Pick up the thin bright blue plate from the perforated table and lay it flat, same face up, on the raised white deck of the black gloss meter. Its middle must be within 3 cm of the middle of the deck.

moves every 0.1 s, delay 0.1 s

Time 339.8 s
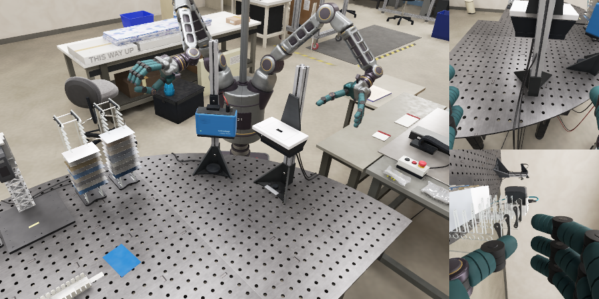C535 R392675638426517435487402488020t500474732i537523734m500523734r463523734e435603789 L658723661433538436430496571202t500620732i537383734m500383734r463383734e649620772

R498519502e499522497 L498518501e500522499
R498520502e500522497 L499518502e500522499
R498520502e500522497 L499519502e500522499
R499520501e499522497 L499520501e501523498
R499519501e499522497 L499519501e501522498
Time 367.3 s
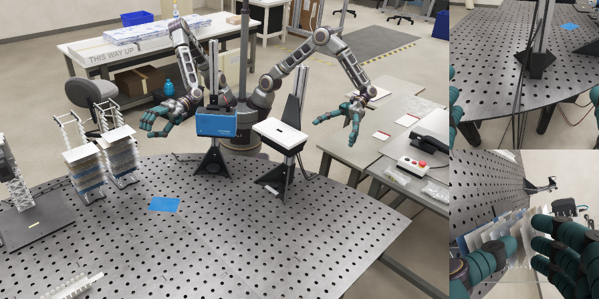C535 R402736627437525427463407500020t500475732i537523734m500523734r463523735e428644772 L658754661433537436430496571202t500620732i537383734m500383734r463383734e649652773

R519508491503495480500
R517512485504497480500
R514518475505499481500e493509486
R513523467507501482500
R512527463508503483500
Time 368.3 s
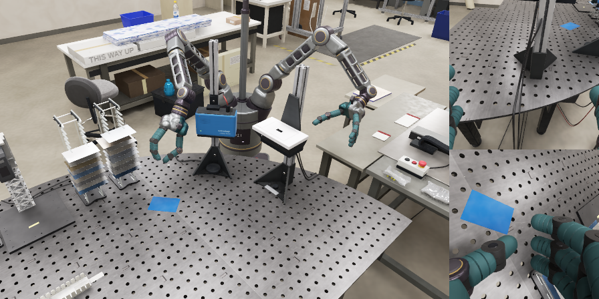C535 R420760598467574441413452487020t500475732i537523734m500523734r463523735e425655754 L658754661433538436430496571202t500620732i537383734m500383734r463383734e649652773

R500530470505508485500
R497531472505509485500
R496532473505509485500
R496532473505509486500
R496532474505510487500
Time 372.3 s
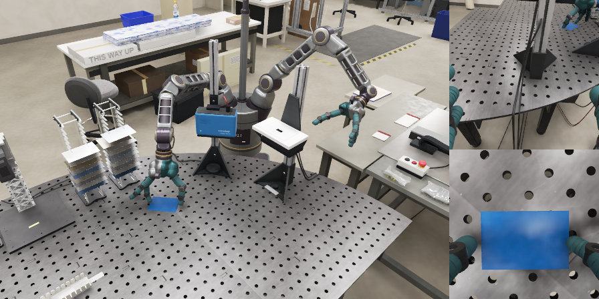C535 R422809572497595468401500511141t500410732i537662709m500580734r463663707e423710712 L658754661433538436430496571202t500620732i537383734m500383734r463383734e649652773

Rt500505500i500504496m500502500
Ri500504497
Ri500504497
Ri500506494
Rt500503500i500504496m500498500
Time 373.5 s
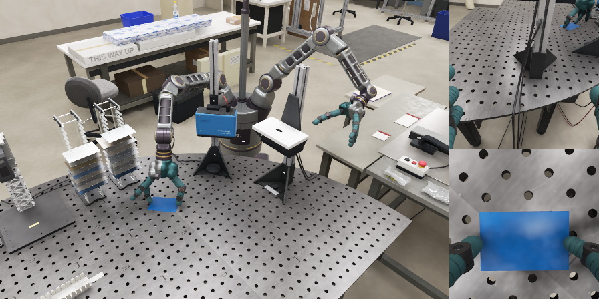C535 R422809572496594467401500511125t500420732i537659711m500574734r463664707e423710711 L658754661433538436430496571202t500620732i537383734m500383734r463383734e649652773

Rt500504500
Rt500504500m500495500
Rt500504500m500495500
hold
Rt500503500m500495500
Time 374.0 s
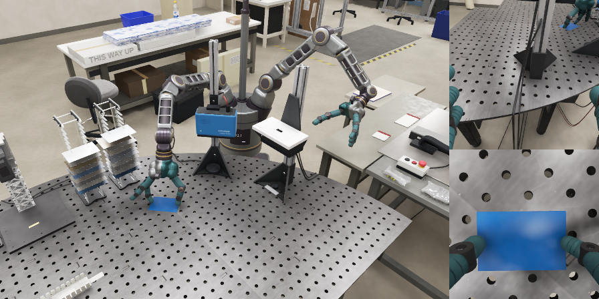C535 R422809572496594467401500511117t500424732i537659711m500570734r463664707e423710711 L658754661433538436430496571202t500620732i537383734m500383734r463383734e649652773

Rt500504500m500495500
Rt500504500m500495500
Rt500505500m500495500
Rt500502500m500497500
Rt500504500i500502498m500492500r500495505
Rt500507500i500496503m500488500r500490508
Ri500491507r500490508
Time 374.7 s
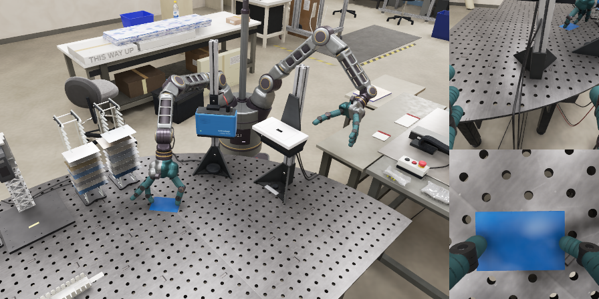C535 R422809572496594467401500511114t500426732i537658712m500568734r463662709e423710711 L658754661433538436430496571202t500620732i537383734m500383734r463383734e649652773

R499497502i500491507r500490508
R499493502i500494504r500490507
R499487501i500497502m500488499r500489507
R500483501i500499501r500489507
R500483501r500489507
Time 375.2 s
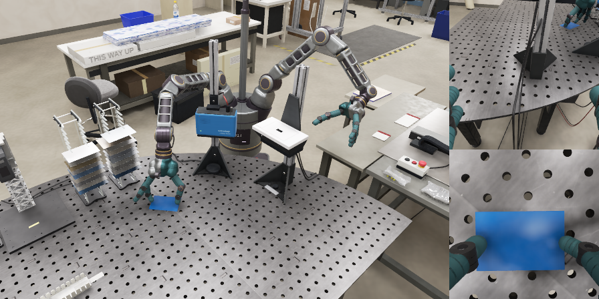C535 R421806572497594467401500511113t500426732i537640725m500568735r463644722e423709712 L658754661433538436430496571202t500620732i537383734m500383734r463383734e649652773

R500487501i500502498r500489506
R499492501r500489506
Ri500499501r500491504
Ri500494504r500491504
R500499502
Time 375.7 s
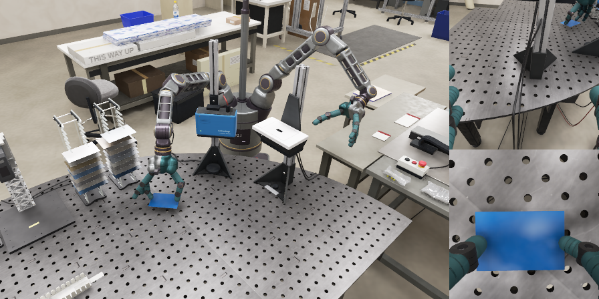C535 R421802572497595468401500511113t500426732i537642724m500568735r463629730e424707712 L658754661433538436430496571202t500620732i537383734m500383734r463383734e649652773

Ri500498501
hold
R499497501i500501499 L499496502
R499494501i500498501e504500496 L499494501e501497498
R500490501e504496496 L499490501e502493498
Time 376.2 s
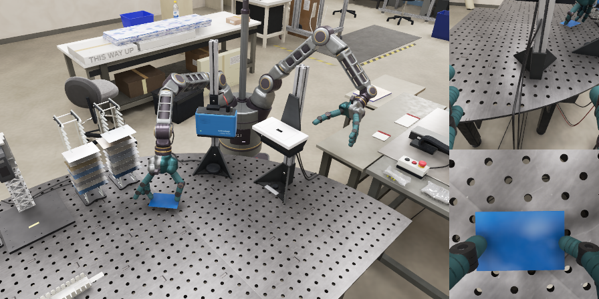C535 R422802572497594467401500511113t500426732i537638727m500568735r463624732e424707712 L658753661433538436430496571202t500620732i537383734m500383734r463383734e649652773

R500486501i500497502e503492496 L499486501e502489498
R499484502e503491496 L499484502e501487498
R499481502e502488497 L499481502e501484497
R499478502e502485497 L499478501e501481498
R499475502i500501499e503483497 L499474501e500479498
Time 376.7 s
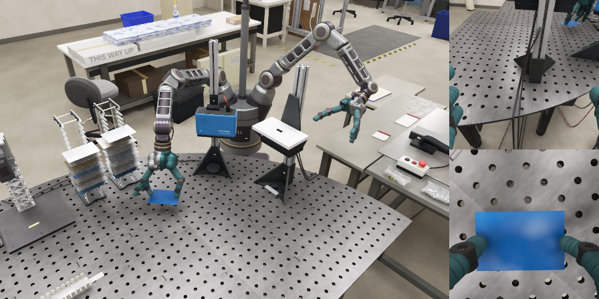C535 R422794572497595468401500511113t500426732i537634729m500568735r463624732e424700712 L658746661433537436430496571202t500620732i537383734m500383734r463383734e649646773

R499472501e504482496 L499472501e499479499
R499473501e504483496 L499473502e500479499
R499475501t500508500i500498501e503483496 L499475502e501480498
R499476502e503484496 L499476501e501480498
R499478502e503484496 L499478501e502481497
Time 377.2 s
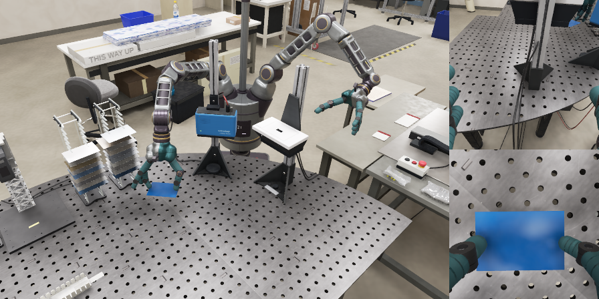C535 R422782572497595468401500511113t500426732i537634728m500568735r463624732e424688712 L658733661433538436430496571202t500620732i537383734m500383734r463383734e648634774

R499477501i500497501e503484496 L499476501e501481497
R500478501e503484496 L499477502e501481497
R499477502e503484497 L499477501e501481498
R499478502i500496501e502485497 L499478501e502482498
R499478502e502485496 L499478501e502482497
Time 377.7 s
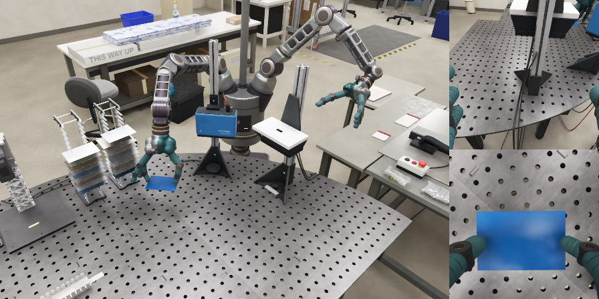C535 R422770572497595467401500511116t500425732i537631730m500569735r463624732e424677712 L658722661433538436430496571202t500620732i537383734m500383734r463383734e648623774

R499479502i500495502e503485496 L499479502e502481497
R499477501e503484496 L499477502e501480497
R499476501e503484496 L499476502e501480497
R500477502e503484496 L499477501e501480497
R500477502e503484496 L499476501e501481498
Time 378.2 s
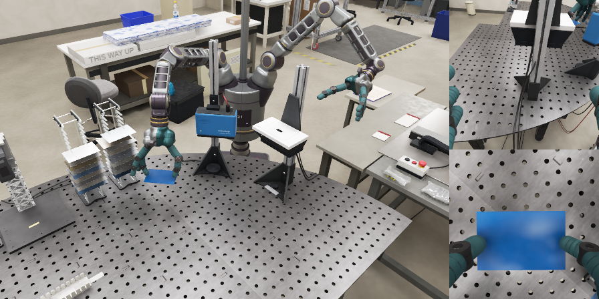C535 R422759572497595468401500511116t500424732i537625732m500569735r463624732e424666712 L658711661433538436430496571202t500620732i537383734m500383734r463383734e648611774

R499479501e503485496 L499478501e502482498
R499478501e503485496 L499478502e502481497
R499477502e503484496 L499477502e501480497
R499476502e503483496 L499476501e501480498
R499477502e503484496 L499477501e501481498
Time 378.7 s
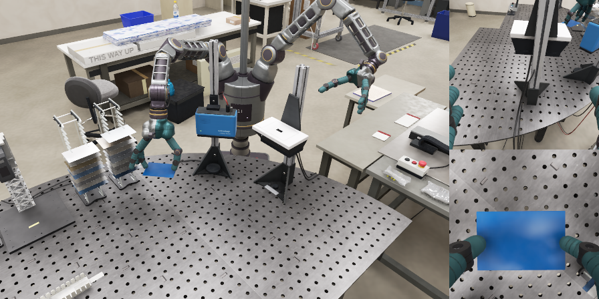C535 R422748572497595468401500511116t500424732i537625732m500569735r463624732e424655712 L658700661433538436430496571202t500620732i537383734m500383734r463383734e648600774

R499478502e503485496 L499478502e501481497
R499477502e503485496 L499476502e501480498
R499477502e503484496 L498476501e501480498
R499476502e504484496 L498476501e501480497
R499477501e504485496 L499478502e501481497
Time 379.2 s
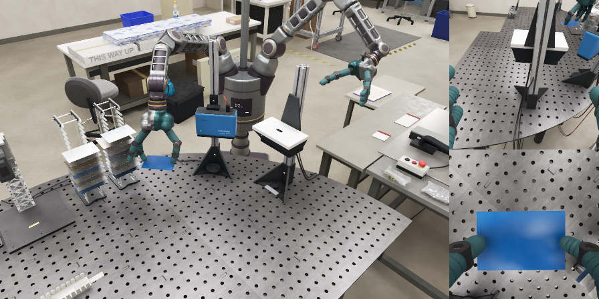C535 R422737572497595468401500511116t500424732i537625732m500569735r463624732e424644712 L658688661433538436430496571202t500620732i537383734m500383734r463383734e648589774

R499478501e503486496 L499478502e502482497
R500478502e503485496 L499478502e502481497
R499477502e503484496 L499477501e502481497
R499477502e503484496 L499477501e501481497
R499478502e503485496 L499477502e501481497
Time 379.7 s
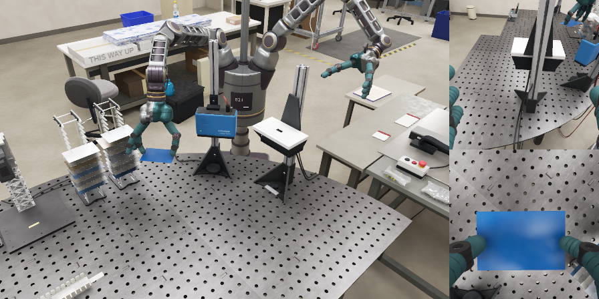C535 R422726572497595467401500511116t500424732i537625732m500569735r463624732e424633712 L658678661433538436430496571202t500620732i537383734m500383734r463383734e648578774

R499477502e503485496 L498477502e501480498
R499476502e504484496 L499476502e501480498
R499477502e504485496 L499477502e501481497
R500478502e504486495 L499477501e501481497
R499478502e503486495 L498478501e502481497
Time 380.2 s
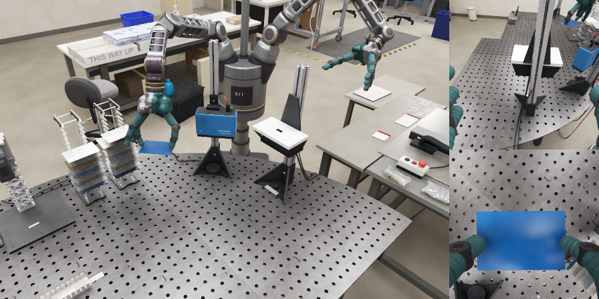C535 R422715572497595468401500511116t500424732i537625732m500569735r463624732e424622712 L658666661433538436430496571202t500620732i537383734m500383734r463383734e648567774

R499478501e503485496 L499477501e502481497
R499478502e504485496 L499478502e502481497
R499480502e504486496 L499480502e502482496
R499483502e503487495 L499484502e503484495
R499487502e503492495 L499487502e503488496
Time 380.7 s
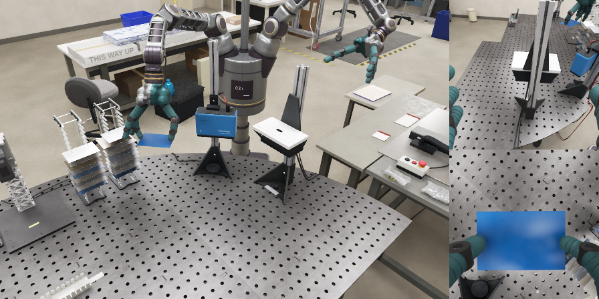C535 R422705572497595468401500511116t500424732i537625732m500569735r463624732e424611712 L658656661433538436430496571202t500620732i537383734m500383734r463383734e648556774

R499491502e503497496 L499490501e502493497
L498494501
hold
hold
hold
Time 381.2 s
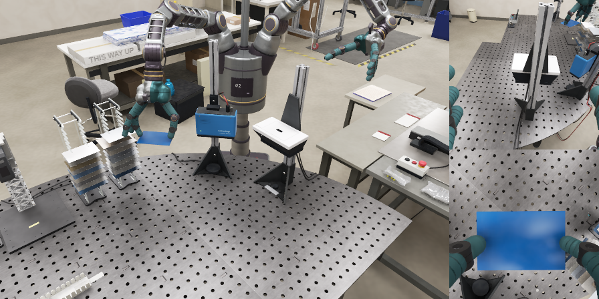C535 R422703572497595468401500511116t500424732i537625732m500569735r463624732e424607712 L658654661433538436430496571202t500620732i537383734m500383734r463383734e649552773

hold
hold
R499495502 L499495502
R499490502e504498495 L499489502e501493497
R499481502e504489495 L499481502e501485497
R499473501e504483495 L499474502e501479498
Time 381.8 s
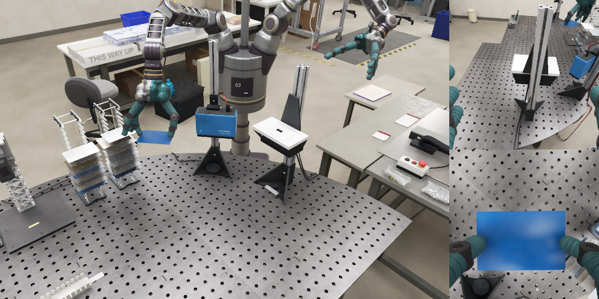C535 R422700572497595468401500511116t500424732i537625732m500569735r463624732e424606712 L658651661433537436430496571202t500620732i537383734m500383734r463383734e648551773

R499471503e505483495 L499472502e500478499
R499474502e504484495 L499473502e500479498
R499475502e504485495 L498475502e500480497
R499478502e504486495 L498478501e501481497
R499479502e504486495 L498478501e502482497
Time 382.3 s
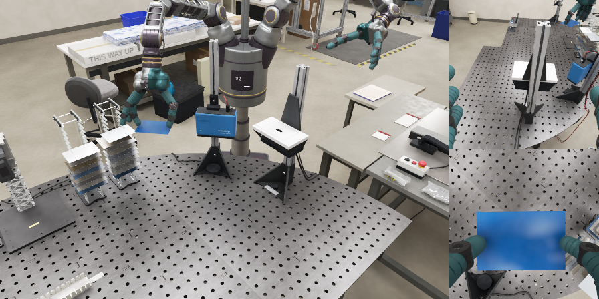C535 R422687572497595468401500511116t500424732i537625732m500569735r463624732e424594712 L658638661433538436430496571202t500620732i537383734m500383734r463383734e648539774

R499481502e503487495 L499480502e503483496
R499486502e503490495 L499486502e504486495
L499494502
hold
hold
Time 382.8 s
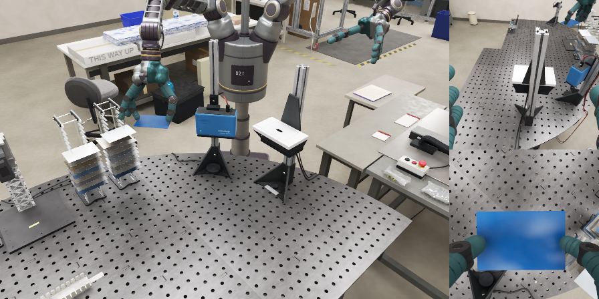C535 R422681572497595468401500511116t500424732i537625732m500569735r463624732e424585712 L658632661433538436430496571202t500620732i537383734m500383734r463383734e649531773

hold
hold
R500497502
R505499502500498500500
R514500501500495500500
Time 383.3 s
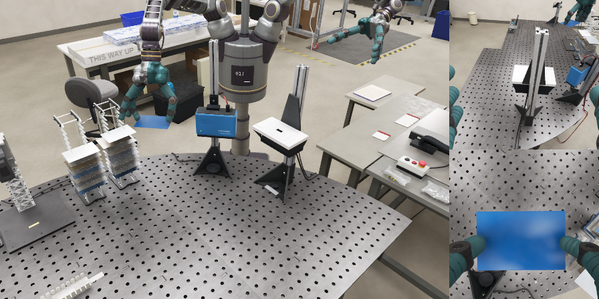C535 R422681572497594467401500511116t500424732i537625732m500569735r463624732e424585712 L658632661433538436430496571202t500620732i537383734m500383734r463383734e649531773

R526502500500491500500
R537503500500486500500e511504491
R547504501501483500500e516503490
R555504501501480500500e518504490
R563505503501477500500e520506488
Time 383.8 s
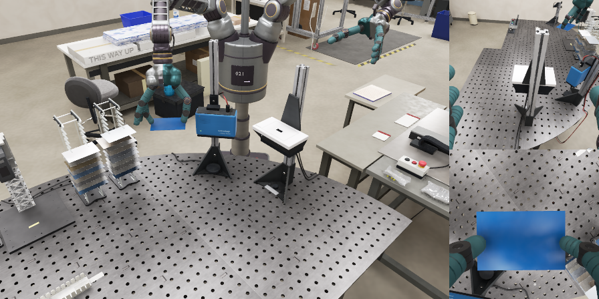C535 R441684572504595468401500487116t500424732i537625732m500569735r463624732e427585711 L658632661433538436430496571202t500620732i537383734m500383734r463383734e649531773

R568507506501475500500e521507487
R573506508501473499500e524507486
R575505511501471499500e527508484
R577505514501470500500e530509484
R579506517501470500500e533509484
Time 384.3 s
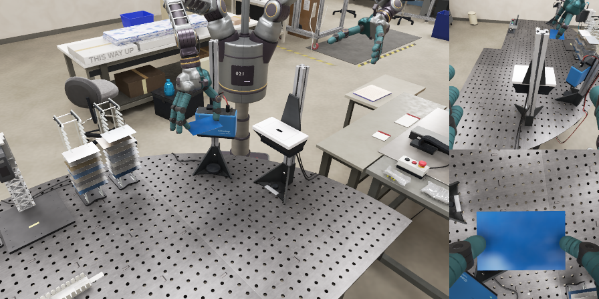C535 R479688576517595475419499441116t500424732i537625732m500569735r463624732e437585706 L658632661433538436430496571202t500620732i537383734m500383734r463383734e649531773

R578505520501470499500e535509484
R575504523501471500500e536509485
R572504525501471500500e538510486
R568504526501472500500e539510487
R561503526501474500500e538509489
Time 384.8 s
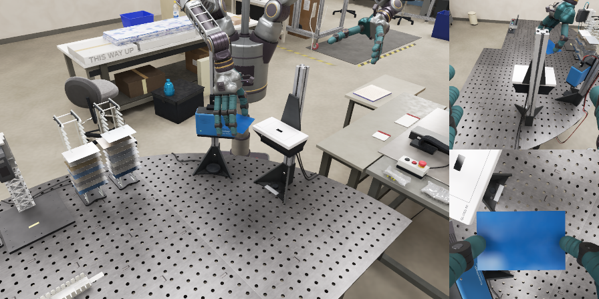C535 R520692587526596489463499407116t500424732i537625732m500569735r463624732e454586700 L658632661433538436430496571202t500620732i537383734m500383734r463383734e648531774

R555503526501477500500e536508491
R547502524501480500500e533508493
R539501521500483500500e529508493
R530500518500487500500e524508494
R520499514501491499500e519507496
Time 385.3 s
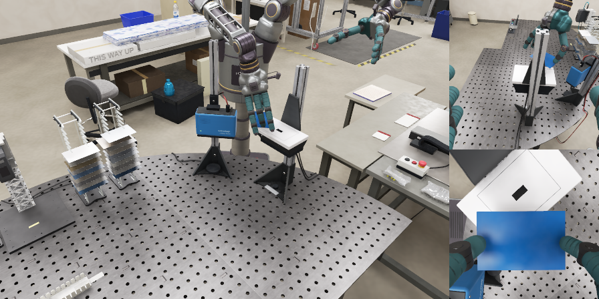C535 R547694600527596500502499400116t500424732i537625732m500569735r463624732e469587697 L658632661433538436430496571202t500620732i537383734m500383734r463383734e648530774

R510499509501495499500e513507497
R503498504500498499500e507507497
hold
hold
hold
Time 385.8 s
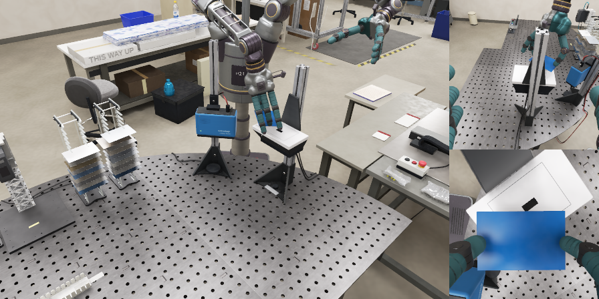C535 R551694603527596502509500400116t500424732i537625732m500569735r463624732e473587697 L658632661433538436430496571202t500620732i537383734m500383734r463383734e648530774

hold
hold
R498497502
R497497503
hold
hold
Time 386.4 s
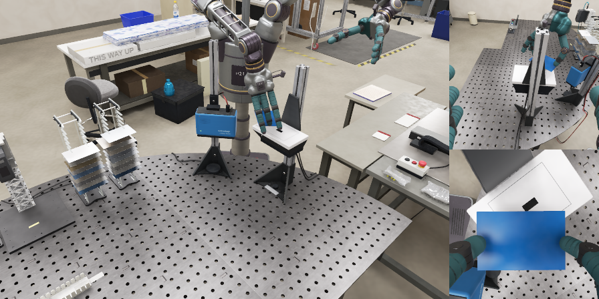C535 R551694603527596502509500400116t500424732i537625732m500569735r463624732e473586697 L658632661433538436430496571202t500620732i537383734m500383734r463383734e648531774

hold
hold
R506503498500499500500e511518494
R512509495500498499500e514531490
R519517492e521542488
R522520489500498499500e527546490
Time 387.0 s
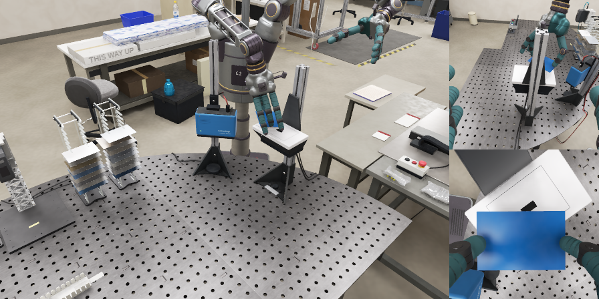C535 R553696602528596503510500401116t500424732i537625732m500569735r463624732e475591696 L658632661433538436430496571202t500620732i537383734m500383734r463383734e648530774

R522520490500498499500e531544492
R518518493499499499500e528535495
R510514497e519521498
R503510502
R500506503
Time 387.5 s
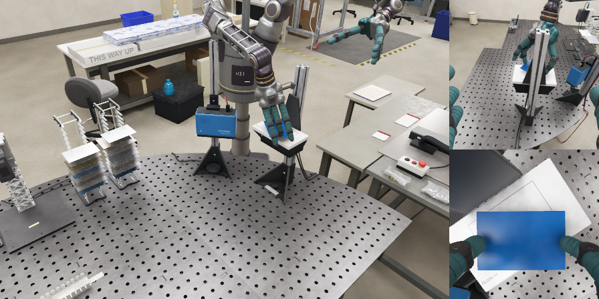C535 R563706597529596505513502401116t500424732i537625732m500569735r463624732e487609692 L658633661433538436430496571202t500620732i537383734m500383734r463383734e648531774

R499506504
R500506503
R500504502
hold
hold
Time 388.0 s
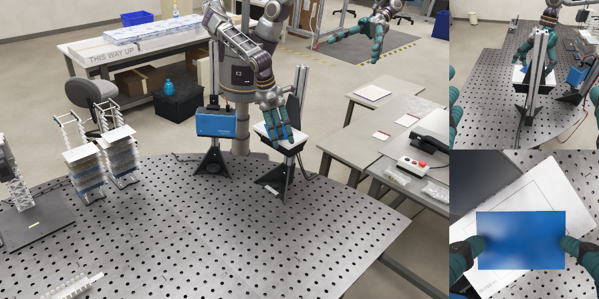C535 R564710597529596504512500401116t500424732i537625732m500569735r463624732e486610692 L658632661433538436430496571202t500620732i537383734m500383734r463383734e648530774

L498498502
hold
Rr500501500
Rt500505499i500510495m500495500r500511495
R500500503499500501500t500494500i500522488m500509501r500526485
R500499503499500502500t500486499i500529483m500519500r500524486
R501499502500500503500t500484500i500526483m500521500r500521486
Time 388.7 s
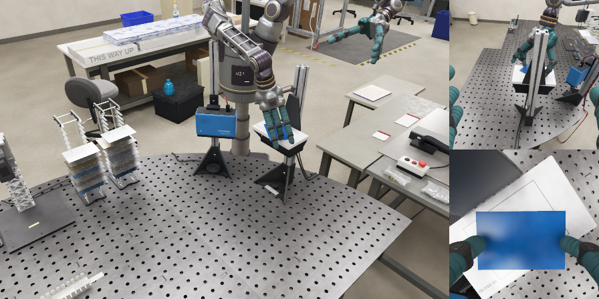C535 R564710597529596504512500401116t500424732i537634728m500569735r463635727e486610692 L658632661433538436430496571202t500620732i537383734m500383734r463383734e648530774

R500498502500500503500t500485499i500519485m500518498r500517487
R500497503t500493500m500508499r500514489
R498492502499500501500t500499500m500502500
R497488502i500506494m500498500
R496482502t500501500i500506494m500497500
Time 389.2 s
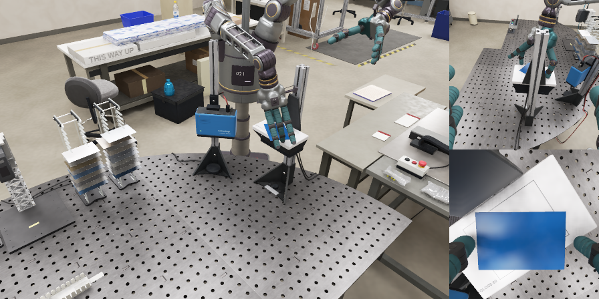C535 R565709597525597503512500401156t500407732i537658712m500592734r463663707e488609692 L658633661433538436430496571202t500620732i537383734m500383734r463383734e648530774

R495477504
R489470507500502499500
R482464511501504498500
R474459515501505497500i500507494
R472457517501505496500 L497497502
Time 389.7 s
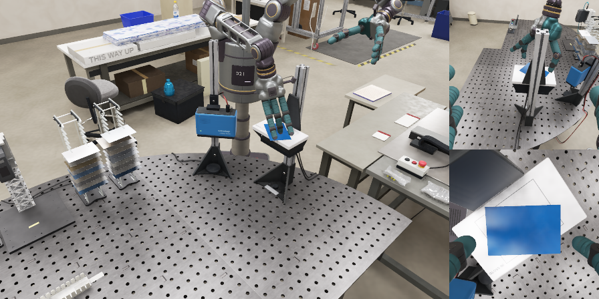C535 R561697599526597502509499400152t500409732i537658712m500589734r463664706e480599694 L658633661433537436430496571202t500620732i537383734m500383734r463383734e648530774

R476463515501505496500e471476509
R483473512502503496500e483487506
R492486507 L501499501
hold
R500499500502500500500 L500499501
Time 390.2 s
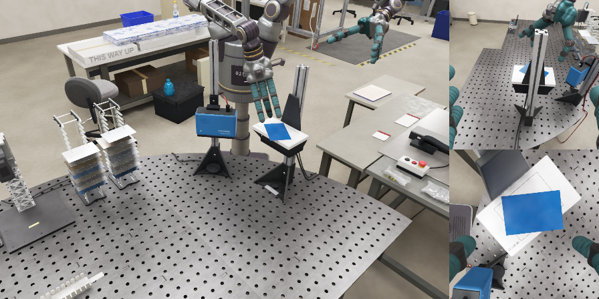C535 R551681605531595499502498400152t500408732i537664707m500589734r463664706e462585699 L658632662433538436430496571202t500620732i537383734m500383734r463383734e649531774

R499499501
hold
L497496503
hold
hold
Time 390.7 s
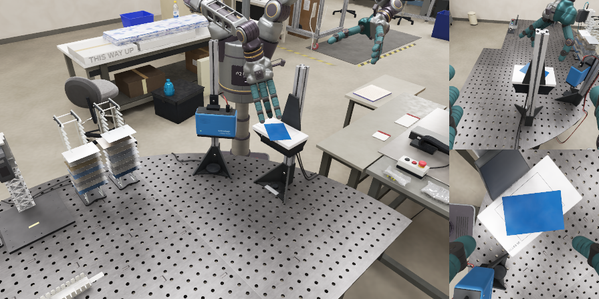C535 R551682605531595501502500400152t500408732i537664707m500589734r463664706e463586698 L658632661433537436430496571202t500620732i537383734m500383734r463383734e648530774

L499499501
hold
R499498502
hold
hold
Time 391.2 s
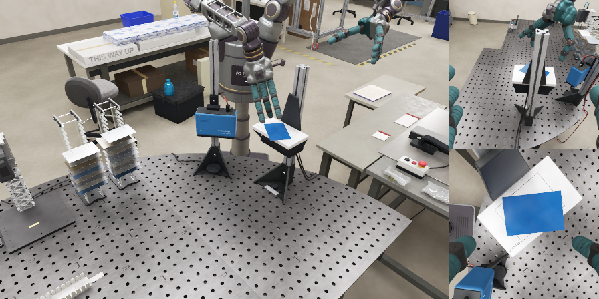C535 R551682605531595501502500400152t500408732i537664707m500589734r463664706e464586698 L658632661433538436430496571202t500620732i537383734m500383734r463383734e648531774

hold
hold
hold
hold
hold
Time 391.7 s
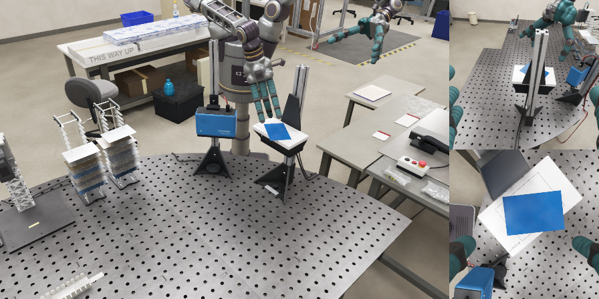C535 R551682605531595501502500400152t500408732i537664707m500589734r463664706e464586698 L658632661433538436430496571202t500620732i537383734m500383734r463383734e648531774

hold
hold
hold
hold
hold
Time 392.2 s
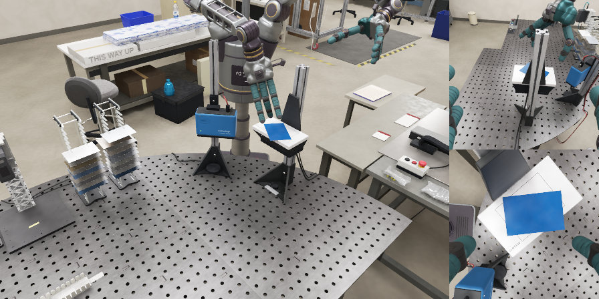C535 R551682605531595501502500400152t500408732i537664707m500589734r463664706e464586698 L658632661433538436430496571202t500620732i537383734m500383734r463383734e648531774

done
